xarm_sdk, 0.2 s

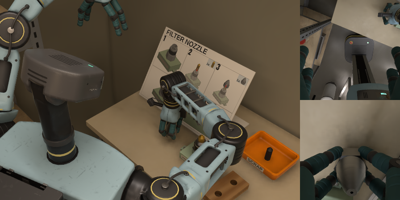R 535 -70 36, 1 0 -100, 100 1 1, 19, tips 19 -17 130, 19 19 131, -19 19 131, -19 -17 130. L 475 143 448, 0 0 -100, 0 -100 0, 112, tips 19 66 131, 19 -66 131, -19 -66 131, -19 66 131. Base. Camera -373 -413 992, 70 33 -64, 43 -90 0
right.set_servo_cartesian([534.5, -70.3, 36.2, 179.7, -0.1, 90.8])
right.set_gripper_position(148)
right.move_thumb(18.8, -16.6, 130.3)
right.move_index(18.6, 19.0, 130.9)
right.move_middle(-18.6, 18.9, 130.5)
right.move_ring(-18.6, -17.1, 130.4)
left.set_servo_cartesian([474.9, 142.6, 448.3, 180.0, 0.1, 0.1])
left.set_gripper_position(850)
left.move_thumb(18.6, 66.1, 131.0)
left.move_index(18.6, -66.1, 131.0)
left.move_middle(-18.6, -66.1, 131.0)
left.move_ring(-18.6, 66.1, 131.0)
base.move(0.0, 0.0, 0.0)

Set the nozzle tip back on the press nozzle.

right.set_servo_cartesian([523.9, -97.4, 90.1, 179.7, -0.1, 96.4])
right.set_gripper_position(35)
right.move_thumb(18.8, 6.9, 119.3)
right.move_index(18.6, -17.5, 109.9)
right.move_middle(-18.6, -16.6, 110.5)
right.move_ring(-18.6, 15.9, 111.4)
left.set_servo_cartesian([474.1, 142.3, 448.5, 180.0, 0.1, 0.1])
base.move(-0.1, 0.0, 0.0)
